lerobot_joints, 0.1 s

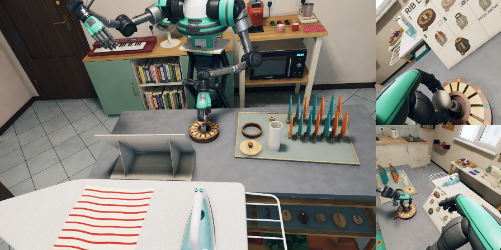R joints 81 26 -20 54 81 -113 -18, 533 -213 1339, -34 26 -90, 59 81 1, 96, tips 15 -12 123, 21 106 124, 4 106 125, -13 107 122, -28 104 102. L joints 7 26 -31 109 -4 -78 56, 446 178 899, 0 0 -100, -94 -33 0, 38, tips 15 -19 124, 24 -72 125, 6 -72 125, -10 -43 56, -22 -42 51. Torso joints 406. Base. Camera 1414 710 1764, -65 -42 -63, -45 88 -13
{"right_j1.pos": 81.3, "right_j2.pos": 25.8, "right_j3.pos": -20.5, "right_j4.pos": 54.0, "right_j5.pos": 81.4, "right_j6.pos": -113.4, "right_j7.pos": -18.2, "right_grip.pos": 100, "right_thumb_x.pos": 15.0, "right_thumb_y.pos": -12.0, "right_thumb_z.pos": 123.1, "right_index_x.pos": 21.1, "right_index_y.pos": 105.7, "right_index_z.pos": 124.2, "right_middle_x.pos": 4.0, "right_middle_y.pos": 106.2, "right_middle_z.pos": 125.3, "right_ring_x.pos": -12.5, "right_ring_y.pos": 106.7, "right_ring_z.pos": 121.6, "right_little_x.pos": -28.1, "right_little_y.pos": 104.4, "right_little_z.pos": 102.2, "left_j1.pos": 6.9, "left_j2.pos": 26.5, "left_j3.pos": -30.6, "left_j4.pos": 108.6, "left_j5.pos": -3.9, "left_j6.pos": -77.6, "left_j7.pos": 55.6, "left_grip.pos": 39, "left_thumb_x.pos": 15.1, "left_thumb_y.pos": -19.4, "left_thumb_z.pos": 124.2, "left_index_x.pos": 23.9, "left_index_y.pos": -71.9, "left_index_z.pos": 125.5, "left_middle_x.pos": 6.5, "left_middle_y.pos": -72.3, "left_middle_z.pos": 125.4, "left_ring_x.pos": -10.0, "left_ring_y.pos": -43.3, "left_ring_z.pos": 55.5, "left_little_x.pos": -22.1, "left_little_y.pos": -42.0, "left_little_z.pos": 51.0, "t1.pos": 406.3, "forward.pos": 0.0, "left.pos": 0.0, "turn_left.pos": 0.0}

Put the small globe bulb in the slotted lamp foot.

{"right_j1.pos": 81.3, "right_j2.pos": 25.9, "right_j3.pos": -20.5, "right_j4.pos": 54.0, "right_j5.pos": 81.4, "right_j6.pos": -113.4, "right_j7.pos": -18.2, "right_grip.pos": 100, "right_thumb_x.pos": 14.9, "right_thumb_y.pos": -11.9, "right_thumb_z.pos": 123.1, "right_index_x.pos": 21.1, "right_index_y.pos": 105.6, "right_index_z.pos": 124.2, "right_middle_x.pos": 3.9, "right_middle_y.pos": 106.2, "right_middle_z.pos": 125.3, "right_ring_x.pos": -12.6, "right_ring_y.pos": 106.7, "right_ring_z.pos": 121.6, "right_little_x.pos": -28.1, "right_little_y.pos": 104.3, "right_little_z.pos": 102.2, "left_j1.pos": 6.4, "left_j2.pos": 26.4, "left_j3.pos": -30.8, "left_j4.pos": 107.5, "left_j5.pos": -4.5, "left_j6.pos": -76.1, "left_j7.pos": 56.1, "left_grip.pos": 24, "left_thumb_x.pos": 17.1, "left_thumb_y.pos": -33.4, "left_thumb_z.pos": 122.2, "left_index_x.pos": 22.9, "left_index_y.pos": -64.6, "left_index_z.pos": 124.2, "left_middle_x.pos": 6.2, "left_middle_y.pos": -65.8, "left_middle_z.pos": 123.8, "left_ring_x.pos": -10.1, "left_ring_y.pos": -43.5, "left_ring_z.pos": 55.3, "left_little_x.pos": -21.8, "left_little_y.pos": -42.0, "left_little_z.pos": 51.1, "t1.pos": 406.3, "forward.pos": 0.0, "left.pos": -0.1, "turn_left.pos": 0.0}
